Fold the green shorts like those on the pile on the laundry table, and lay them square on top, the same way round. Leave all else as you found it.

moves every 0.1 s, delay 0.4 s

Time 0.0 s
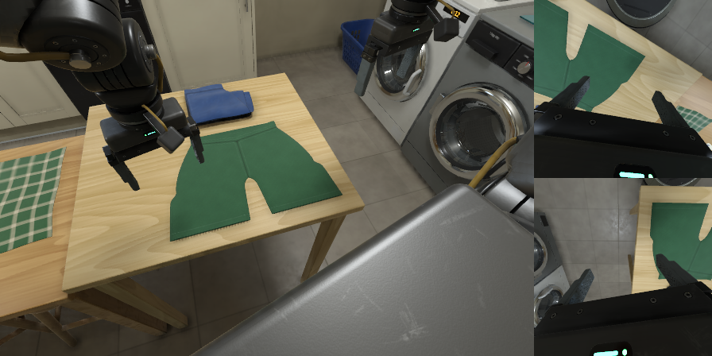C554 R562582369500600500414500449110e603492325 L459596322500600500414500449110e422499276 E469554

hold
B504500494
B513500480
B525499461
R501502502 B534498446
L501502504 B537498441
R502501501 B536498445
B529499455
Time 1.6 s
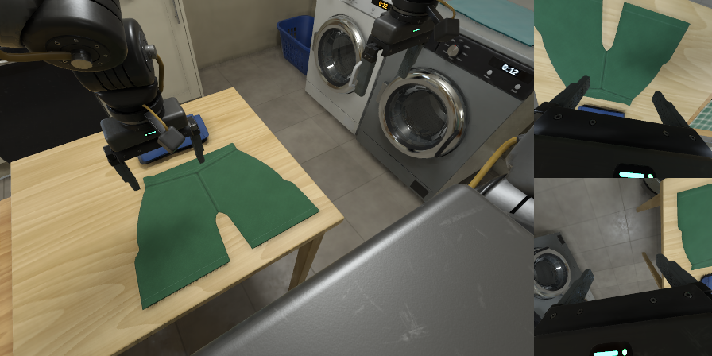C554 R562582369500600500414500449110e603492325 L459596322500600500414500448110e422499277 E469554

hold
hold
hold
E501500
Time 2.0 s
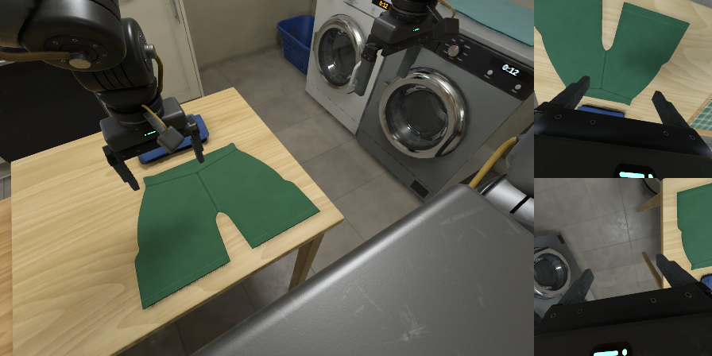C554 R562582368500600499414500449110e603492325 L459596322500600500414500449110e422498276 E469554

E514503
E538509
E563515
E573517
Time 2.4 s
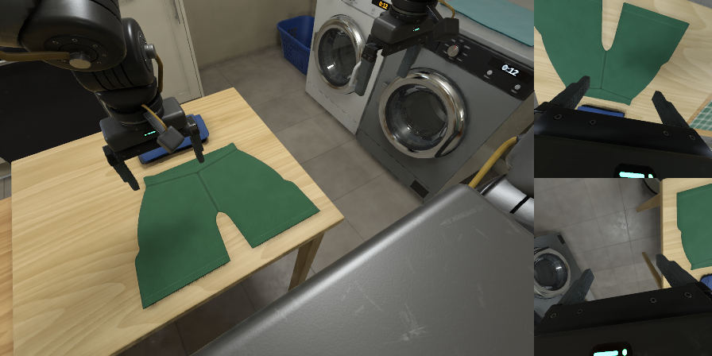C554 R562582369500600500414500449110e603492325 L459596322500600500414500449110e422498276 E469554

E559514
hold
hold
hold
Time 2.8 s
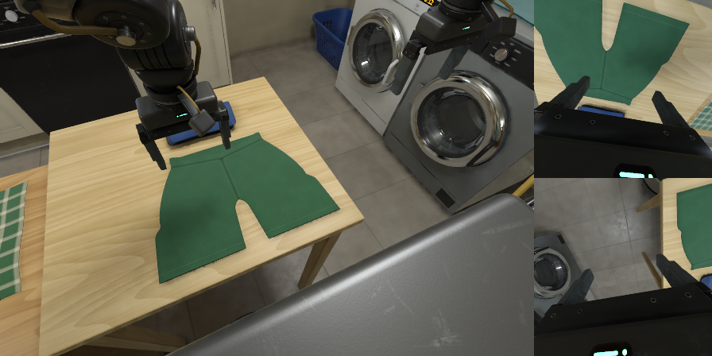C556 R584581358500600500407500463110e617491308 L474595328500600500407500463110e431498290 E479556

hold
hold
hold
L500500500500499500497
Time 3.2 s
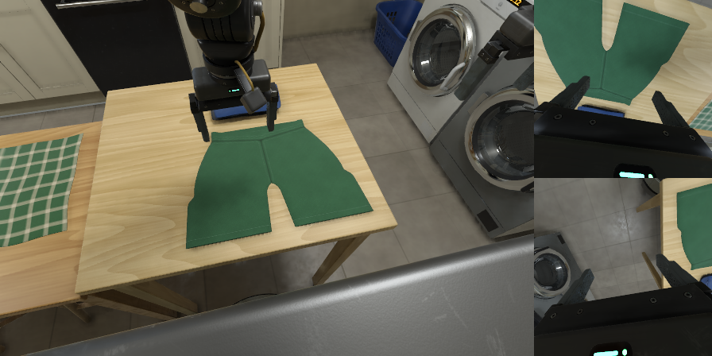C558 R603580344500600500402500479110e628490289 L490594332500600500402500479110e441497301 E488558

L498501502500492500500
L497503505500485500490
L496504507500480500497
L496504507500479500500
L496503507500479500500
L496503507500479500493
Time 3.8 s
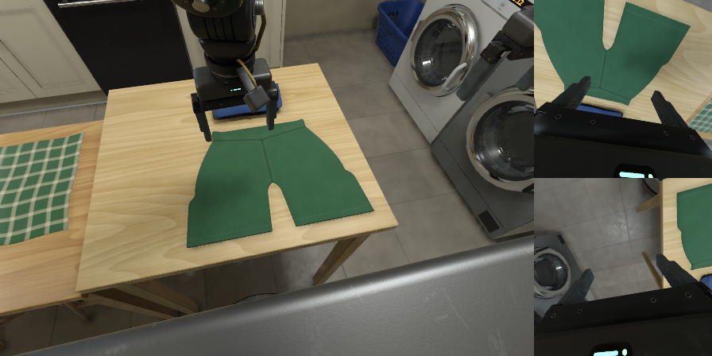C558 R604580343500600500402500479110e629490289 L490595333500600500404500473101e441497301 E488558

L496503507500479500500
L496503507500479500490
L496504506500479500500
L496504506500479500496
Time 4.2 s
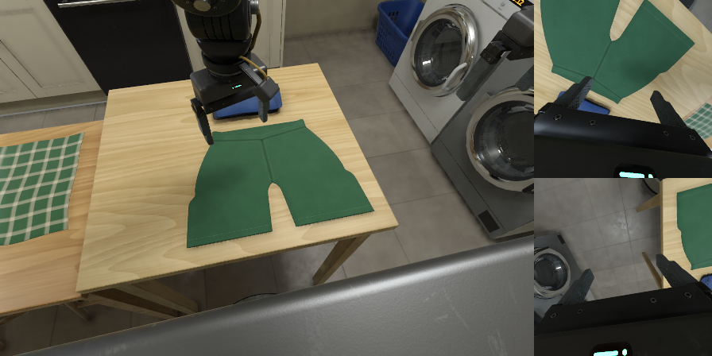C558 R604580343500600500402500479110e629490289 L489596336500600500415500447104e440500303 E488558

L496503507501479500500
L497503507501480500497
L496503507500479500500
L496503507500479500497
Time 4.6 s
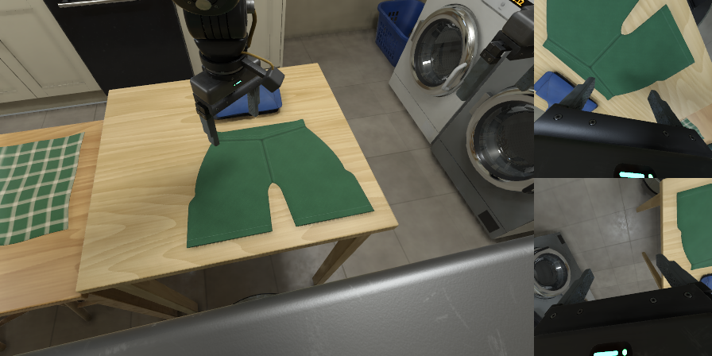C558 R604580343500600500402500479110e629490289 L487598338500600499434499425090e439503305 E488558

L496504507500479500500
L496504507500480500496
L496503507500480500500
L496503506500479500497
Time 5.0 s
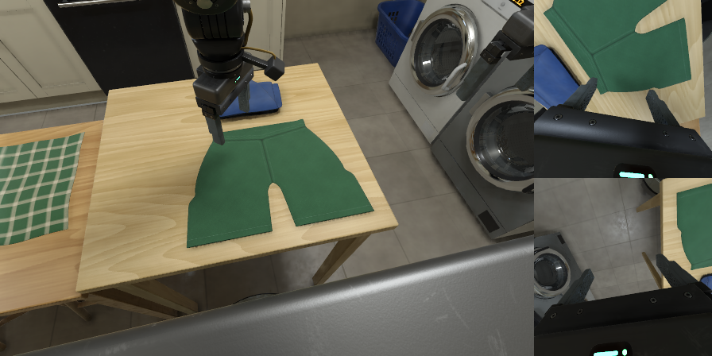C558 R604580343500600500402500479110e629490289 L486599341500600500458500409084e438506307 E488558

L496503506500479500500
L496503506500479500497
L496503506500480500500
L496504506500479500497
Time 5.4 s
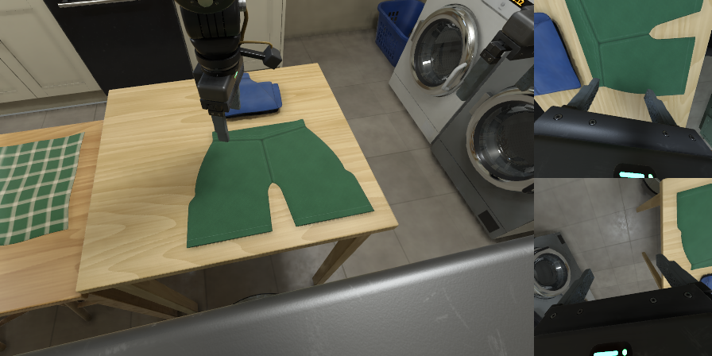C558 R604580343500600500402500479110e629490289 L484600344500600500485500401077e437509308 E488558

L496505507500479500500
L496505507501479500496
L496506507500480500500
L496506507500479501497
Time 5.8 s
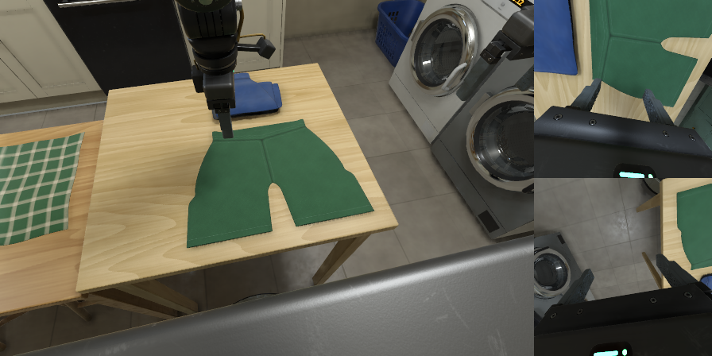C558 R604580343500600500402500479110e629490289 L483602346500600499514499401071e436513310 E488558

L496506507500479501500
L497506507501480500497
L496506507500480500500e500501500
L495505507500479500497e502500500
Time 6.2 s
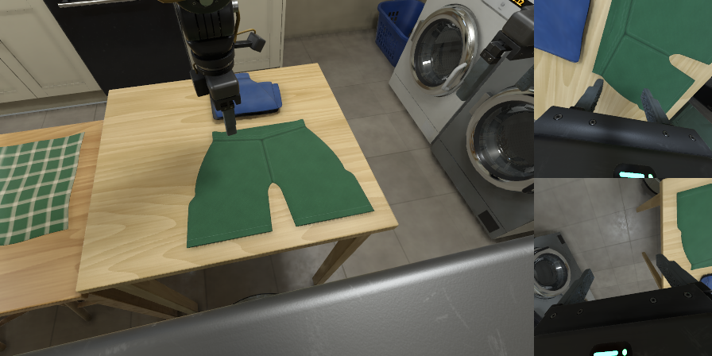C558 R604580343500600500402500479110e629490289 L481604349500600499541499409064e435516311 E488558

L495505507500479500500e501503501
L496506506500479500496e499507502
L496506506500479500500
L496506506500479500497
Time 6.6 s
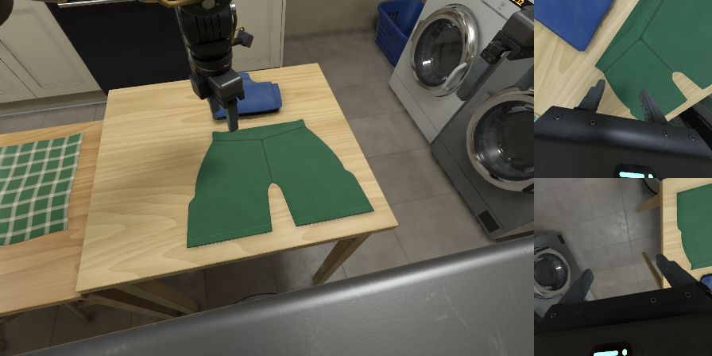C558 R604580343500600500402500479110e629490289 L480606352500600499565500424058e435519312 E488558

L496505506500479500500
L496505507501479500497
L496505507500480500500e501504501
L496505507500480500497
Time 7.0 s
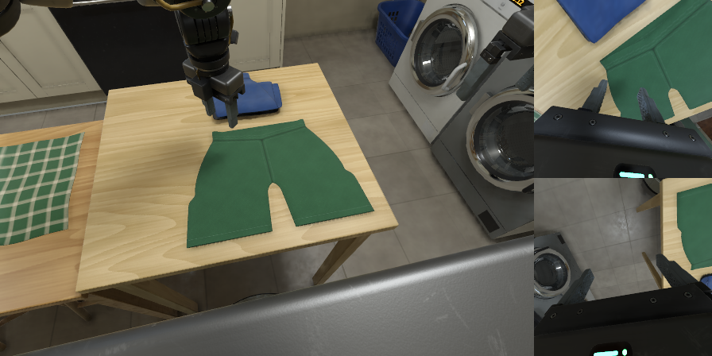C558 R604580343500600500402500479110e629490289 L478608354500600499584500446051e436521313 E488558

L496505507500480500500e504502501
L496506506500479500496e503503501
L496505507500479500500
L496505507501479500497
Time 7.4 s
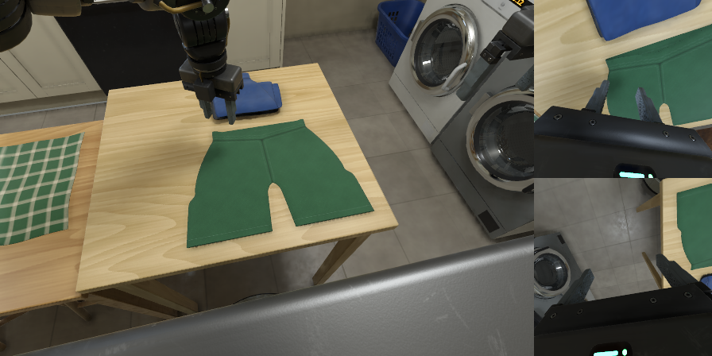C558 R604580343500600500402500479110e629490289 L476610357500600500596500471045e436524314 E488558

L496505507501479500500
L496506506500481500500
L497504504500487500500
hold
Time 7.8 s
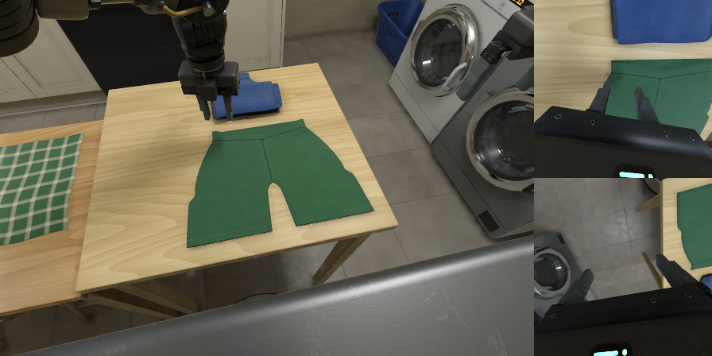C558 R604580343500600500402500479110e629490289 L475612360500600499600500500038e437525314 E488558

hold
hold
hold
R501500500
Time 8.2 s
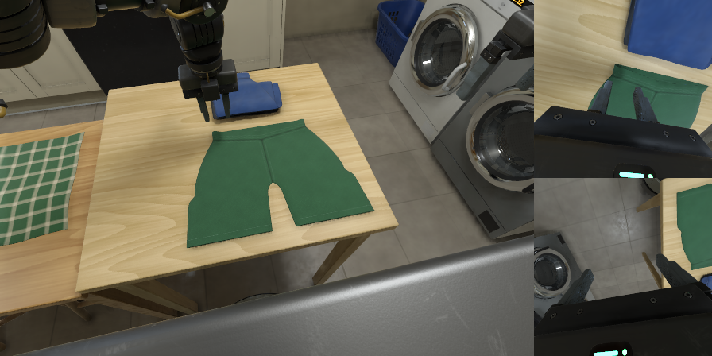C558 R604580343500600500402500479110e629490289 L474614362500600500598500522038e437529315 E488558

R503501500501500501500
R506501500502500503500
R508502500503501504500
R511503500504501504500
R511505500504501505500
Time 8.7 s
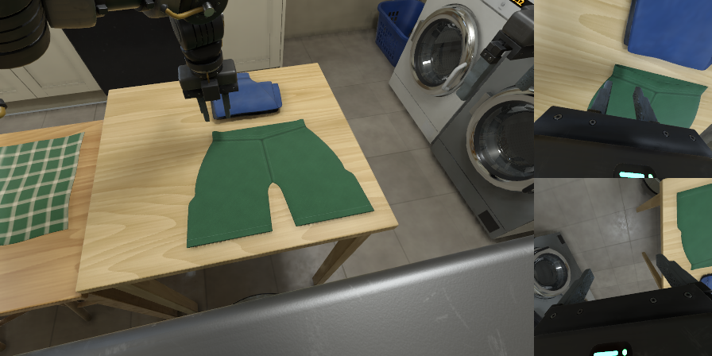C558 R604580343500600500402500479110e629490289 L474614362500600500598500522038e437529315 E488558

R512507500505500506500
R512510501506500507500
R511513501506500508500
R509516502507499509500
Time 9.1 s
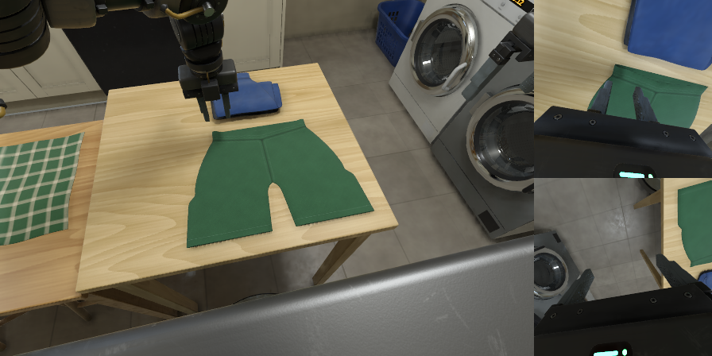C558 R607581344495600503402496480110e634493285 L474614362500600500598500522038e437529315 E488558

R506518503507498510500
R501522505508497511500
R495524507508496511500e523550490
R487527509509495511500e520556494
